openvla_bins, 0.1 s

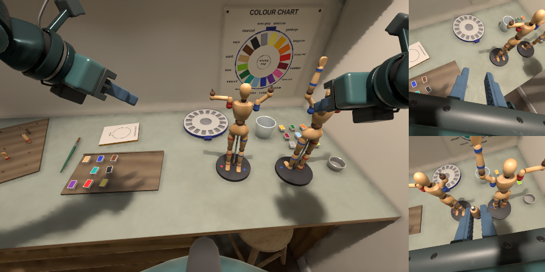R 248 -61 373, -4 6 100, 100 -4 5, 14. L -164 -82 375, 38 19 91, 82 38 -42, 29. Base. Head 0 41. Camera 547, 0 -75 -66

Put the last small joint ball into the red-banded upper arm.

124 125 129 128 128 128 0 128 128 128 128 128 128 68 128 128 128 128 128
